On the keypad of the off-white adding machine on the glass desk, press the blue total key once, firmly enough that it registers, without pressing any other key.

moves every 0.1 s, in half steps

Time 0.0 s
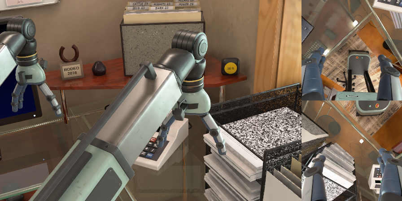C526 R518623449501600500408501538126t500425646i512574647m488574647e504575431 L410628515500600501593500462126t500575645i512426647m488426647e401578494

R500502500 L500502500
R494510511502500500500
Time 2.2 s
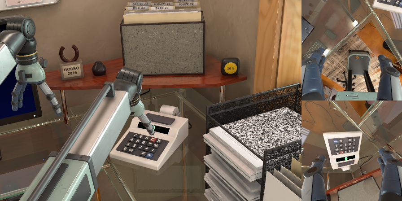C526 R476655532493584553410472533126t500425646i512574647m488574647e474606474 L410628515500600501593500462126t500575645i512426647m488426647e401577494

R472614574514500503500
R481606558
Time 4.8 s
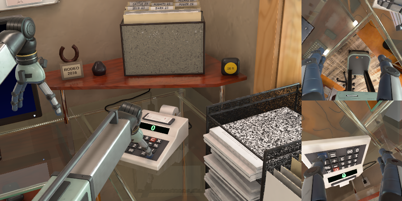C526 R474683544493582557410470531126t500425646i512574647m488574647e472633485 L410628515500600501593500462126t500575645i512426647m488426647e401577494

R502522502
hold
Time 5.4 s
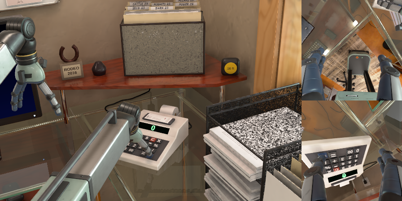C526 R473683544494582557410471532126t500425646i512574647m488574647e472633485 L410628515500600501593500462126t500575645i512426647m488426647e401577494

R495458485
R491432474t500499500
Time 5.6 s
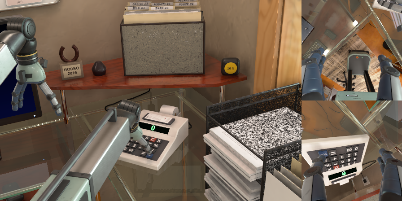C526 R473679543493582557410470532126t500425646i512574647m488574647e472631484 L410628516500600501593500462126t500575645i512426647m488426647e401577494

R482414456
R476408443
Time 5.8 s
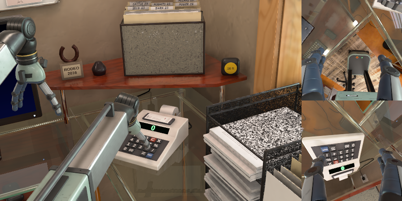C526 R472671540493581558410470531126t500424646i512574647m488574647e471625481 L410628515500600501593500462126t500575645i512426647m488426647e401577494

R474416432
R476432431t500501500
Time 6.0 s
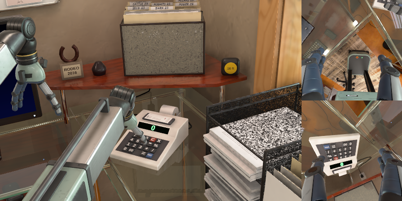C526 R470664534493581558410470531126t500424646i512574647m488574647e469619476 L410628515500600501593500462126t500575645i512426647m488426647e401577494

R483458448
R491482470
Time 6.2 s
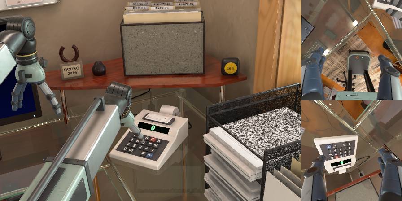C526 R468660530493581558410470531126t500425646i512574647m488574647e467614471 L410628515500600501593500462126t500575645i512426647m488426647e401577494

hold
hold
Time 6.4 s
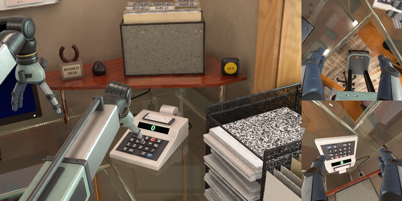C526 R468659529492581558410470531126t500425646i512574647m488574647e467613469 L410628515500600501593500462126t500575645i512426647m488426647e401577494

hold
hold
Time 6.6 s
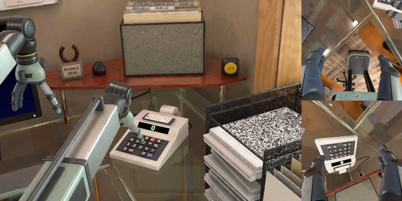C526 R468659529492581557410470531126t500425646i512574647m488574647e467613469 L410628515500600501593500462126t500575645i512426647m488426647e401577494

hold
hold
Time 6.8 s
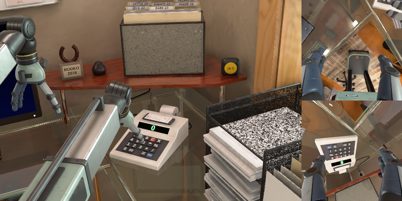C526 R468659529492581557410470531126t500425646i512574647m488574647e467613469 L410628515500600501593500462126t500575645i512426647m488426647e401577494

hold
hold
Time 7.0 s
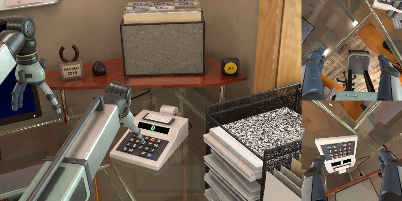C526 R468659529492581557410470531126t500425646i512574647m488574647e467613469 L410628515500600501593500462126t500575645i512426647m488426647e401577494

done
